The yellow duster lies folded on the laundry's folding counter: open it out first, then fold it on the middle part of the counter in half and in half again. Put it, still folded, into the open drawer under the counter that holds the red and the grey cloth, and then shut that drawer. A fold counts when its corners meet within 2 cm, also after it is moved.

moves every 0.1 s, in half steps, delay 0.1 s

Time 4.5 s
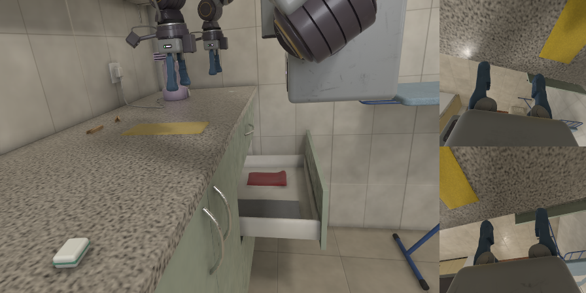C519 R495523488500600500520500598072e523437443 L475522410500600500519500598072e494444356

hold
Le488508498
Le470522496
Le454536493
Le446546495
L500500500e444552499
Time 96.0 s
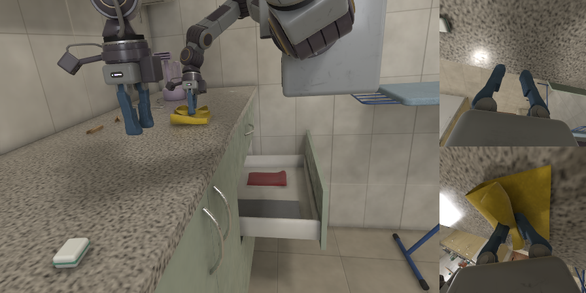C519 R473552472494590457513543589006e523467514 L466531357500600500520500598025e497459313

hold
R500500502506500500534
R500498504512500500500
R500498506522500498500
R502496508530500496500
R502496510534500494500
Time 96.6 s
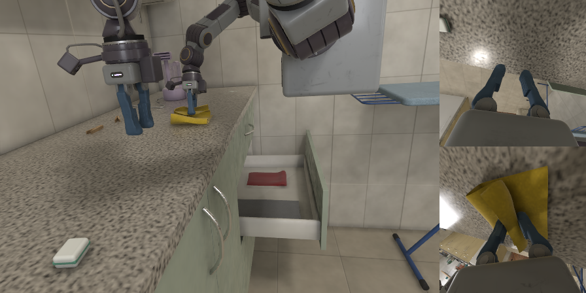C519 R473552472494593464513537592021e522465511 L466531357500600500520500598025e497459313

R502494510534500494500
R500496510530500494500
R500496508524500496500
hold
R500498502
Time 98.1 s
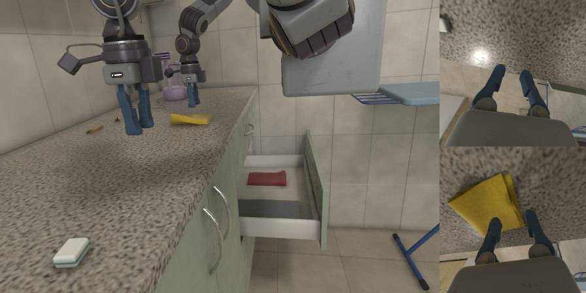C519 R475541481500600499519501598041e521452499 L466531357500600500520500598025e497459313

R496462474
R498480484
hold
hold
hold
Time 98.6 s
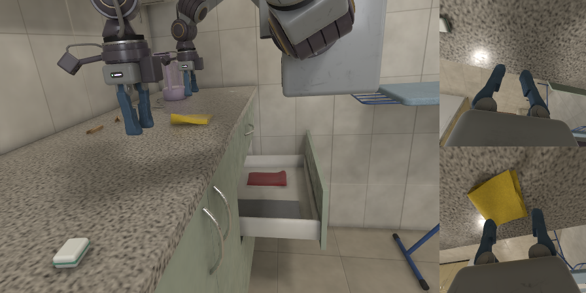C519 R474536478500600500520500598060e522449497 L466531357500600500520500598025e497459313

hold
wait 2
R478506496
R454514491500498500500
R422522485500496500500
R398530479500494502500
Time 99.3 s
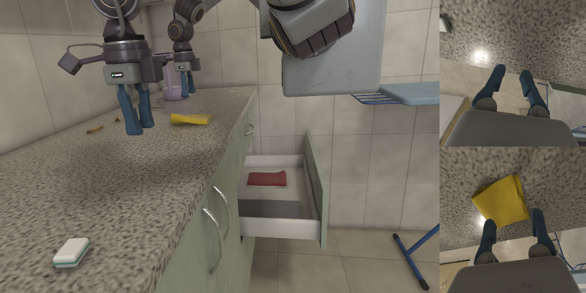C519 R469537477501600500519500598060e517451494 L466531357500600500520500598025e497459313

R392544479500492502500
R402556479
R430572485
R462582490
R500574492e476544508
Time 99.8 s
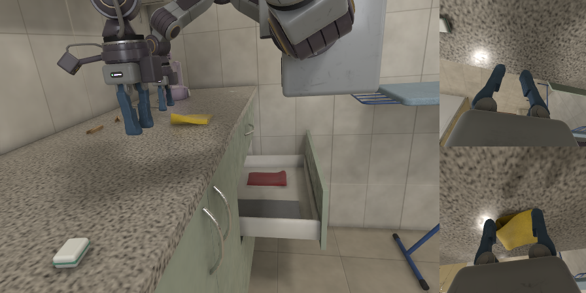C519 R452548474501600500516500599060e503461485 L466531357500600500520500598025e497459313

R532556492e496522524
R556532491e514502534
R570516489500502500500
R574506487
R578502487500504500500
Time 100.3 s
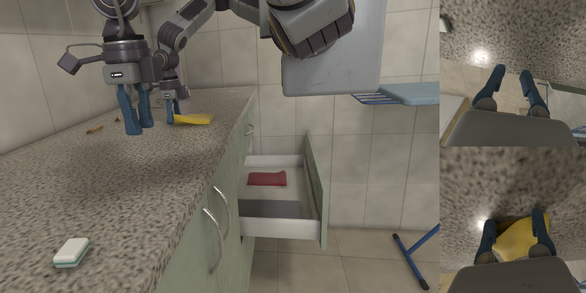C519 R463555472500600500517500599060e505462490 L466531357500600500520500598025e497459313

R580502487
R580502487500504500500
R580502487
R578502485
R572502487498502498500
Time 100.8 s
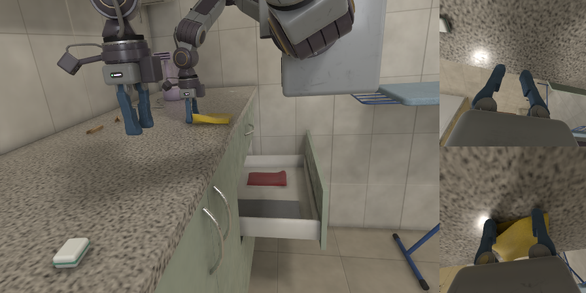C519 R478555469499600501519499598060e511459495 L466531357500600500520500598025e497459313

R562502489
R544502493498502498500
hold
hold
hold
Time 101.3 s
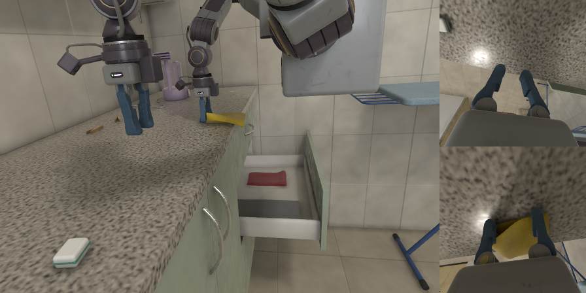C519 R485555468500600500519500598060e513457498 L466531357500600500520500598025e497459313

hold
hold
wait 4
R492494500500502500500
R484484502500504500500
R482460502500510500500
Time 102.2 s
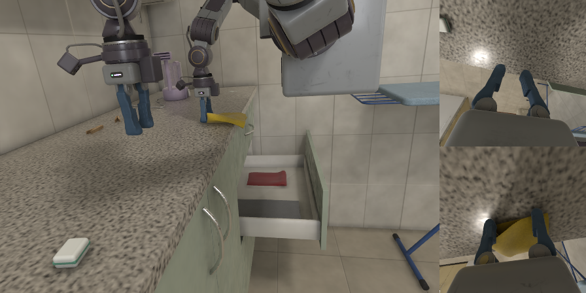C519 R484554468500600500520500598060e514457497 L466531357500600500520500598025e497459313

R484434502500518500500
R484418498498526502500
R480416490496532504512
R472434482490536510500
R464456476486538516500
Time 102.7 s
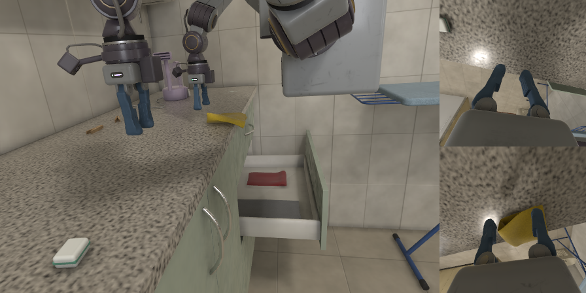C519 R481542468499600499534501594060e520451497 L466531357500600500520500598025e497459313

R458474469484538520500
R454484467482538522500e500514518
R452490463482540524500
R450492463480540524500
R450492463480540526500
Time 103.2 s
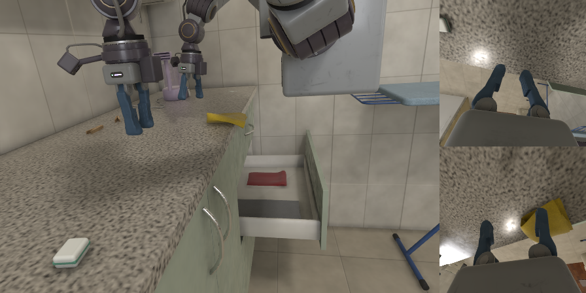C519 R473537462484598490556517581072e520453500 L466531357500600500520500598025e496459313

R450492463480540526500
R450492463480540524500
R450492463480538524500
R450492463482538524500
R452492463482538526500
